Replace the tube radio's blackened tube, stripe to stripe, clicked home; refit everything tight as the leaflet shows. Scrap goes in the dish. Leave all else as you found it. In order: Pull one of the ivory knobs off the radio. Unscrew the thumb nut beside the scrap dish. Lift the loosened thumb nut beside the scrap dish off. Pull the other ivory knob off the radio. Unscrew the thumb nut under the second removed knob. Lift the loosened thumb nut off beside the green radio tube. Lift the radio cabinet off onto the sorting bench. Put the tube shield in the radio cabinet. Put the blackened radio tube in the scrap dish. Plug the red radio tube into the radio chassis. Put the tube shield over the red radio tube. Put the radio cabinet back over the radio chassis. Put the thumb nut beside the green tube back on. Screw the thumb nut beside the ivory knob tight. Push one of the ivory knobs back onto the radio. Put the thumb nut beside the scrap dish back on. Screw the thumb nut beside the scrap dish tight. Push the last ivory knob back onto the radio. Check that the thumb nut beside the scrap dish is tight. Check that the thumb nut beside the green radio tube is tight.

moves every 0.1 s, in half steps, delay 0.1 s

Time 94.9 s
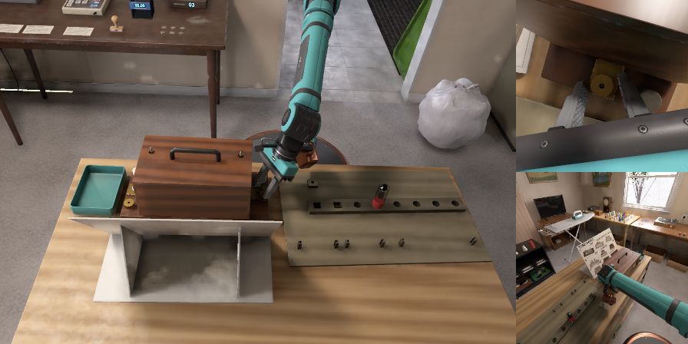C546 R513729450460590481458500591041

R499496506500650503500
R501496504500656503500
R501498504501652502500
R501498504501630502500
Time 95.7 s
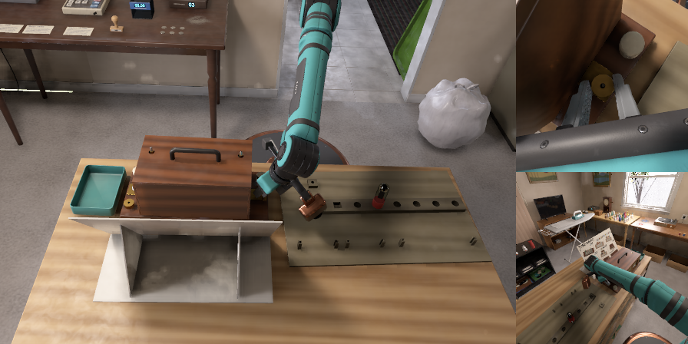C546 R513729450466589530567500574026

R499498498500368500500
R499498498500348500500
R500498497503346500492
R500498497503350500500
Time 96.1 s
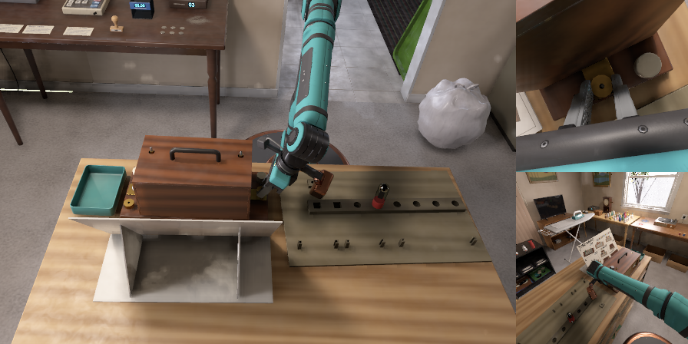C546 R512729450455589500503501600026

R502498499503362500500
R502498499501372502500
R502498499500400503500
R500498500500438503514
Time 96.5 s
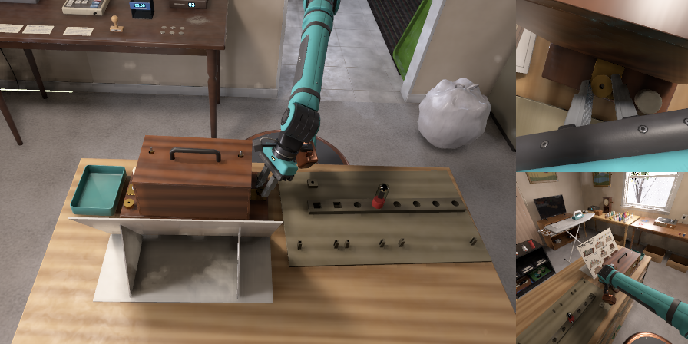C546 R513729449465590472439501579025

R500498500501490502512
R500498503501542502500
R498496504501584502500
R499496506501612502500
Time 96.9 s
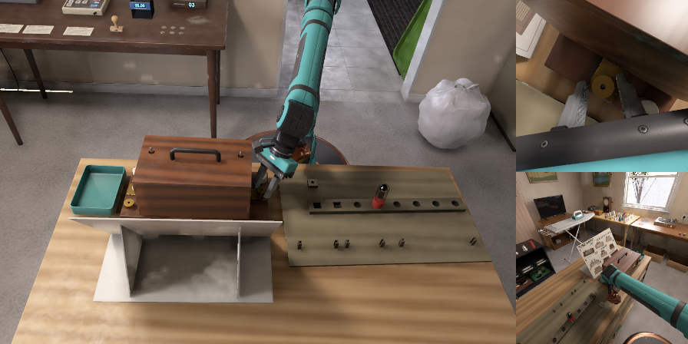C546 R513729449463590475444500583037

R499496506501628502500
R499496506498642501500
R499498506500654503500
R501498504500654503500
